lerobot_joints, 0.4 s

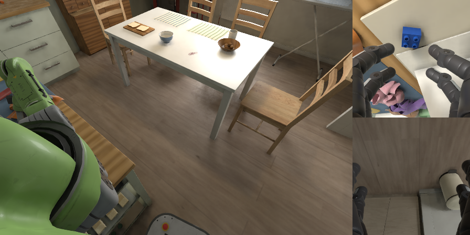R joints 75 -17 44 88 126 131 71, 157 -588 818, -6 -20 -98, 96 -27 0, 126, tips 18 -74 147, 18 74 147, -18 74 147, -18 -74 147. L joints 67 39 45 17 15 -115 17, 234 800 944, -31 26 -92, -65 -76 1, 43, tips 18 30 147, 18 -30 147, -18 -30 147, -18 30 147. Torso joints 676. Base. Head 24 52. Camera 101 32 1516, 56 24 -79, 40 -92 0
{"right_j1.pos": 75.2, "right_j2.pos": -16.8, "right_j3.pos": 43.8, "right_j4.pos": 87.7, "right_j5.pos": 125.8, "right_j6.pos": 131.4, "right_j7.pos": 70.6, "right_grip.pos": 100, "right_thumb_x.pos": 18.4, "right_thumb_y.pos": -73.9, "right_thumb_z.pos": 146.7, "right_index_x.pos": 18.4, "right_index_y.pos": 73.7, "right_index_z.pos": 146.7, "right_middle_x.pos": -18.4, "right_middle_y.pos": 73.7, "right_middle_z.pos": 146.7, "right_ring_x.pos": -18.4, "right_ring_y.pos": -73.7, "right_ring_z.pos": 146.7, "left_j1.pos": 66.9, "left_j2.pos": 39.4, "left_j3.pos": 44.9, "left_j4.pos": 16.9, "left_j5.pos": 15.5, "left_j6.pos": -114.8, "left_j7.pos": 17.2, "left_grip.pos": 34, "left_thumb_x.pos": 18.1, "left_thumb_y.pos": 29.5, "left_thumb_z.pos": 146.7, "left_index_x.pos": 18.4, "left_index_y.pos": -29.7, "left_index_z.pos": 147.0, "left_middle_x.pos": -18.4, "left_middle_y.pos": -30.1, "left_middle_z.pos": 146.7, "left_ring_x.pos": -18.4, "left_ring_y.pos": 29.7, "left_ring_z.pos": 146.7, "t1.pos": 676.3, "forward.pos": 0.0, "left.pos": 0.0, "turn_left.pos": 0.0, "pan.pos": 23.5, "tilt.pos": 52.1}

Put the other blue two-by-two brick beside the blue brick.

{"right_j1.pos": 75.2, "right_j2.pos": -16.7, "right_j3.pos": 43.8, "right_j4.pos": 87.7, "right_j5.pos": 125.8, "right_j6.pos": 131.3, "right_j7.pos": 70.7, "right_grip.pos": 100, "right_thumb_x.pos": 18.4, "right_thumb_y.pos": -73.8, "right_thumb_z.pos": 146.7, "right_index_x.pos": 18.4, "right_index_y.pos": 73.6, "right_index_z.pos": 146.7, "right_middle_x.pos": -18.4, "right_middle_y.pos": 73.6, "right_middle_z.pos": 146.7, "right_ring_x.pos": -18.4, "right_ring_y.pos": -73.6, "right_ring_z.pos": 146.7, "left_j1.pos": 68.1, "left_j2.pos": 40.8, "left_j3.pos": 40.6, "left_j4.pos": 16.9, "left_j5.pos": 13.0, "left_j6.pos": -110.3, "left_j7.pos": 16.4, "left_grip.pos": 34, "left_thumb_x.pos": 18.0, "left_thumb_y.pos": 29.6, "left_thumb_z.pos": 146.7, "left_index_x.pos": 18.4, "left_index_y.pos": -30.0, "left_index_z.pos": 147.0, "left_middle_x.pos": -18.4, "left_middle_y.pos": -29.6, "left_middle_z.pos": 146.6, "left_ring_x.pos": -18.4, "left_ring_y.pos": 29.8, "left_ring_z.pos": 146.6, "t1.pos": 676.3, "forward.pos": 0.0, "left.pos": 0.0, "turn_left.pos": 0.0, "pan.pos": 23.7, "tilt.pos": 52.1}
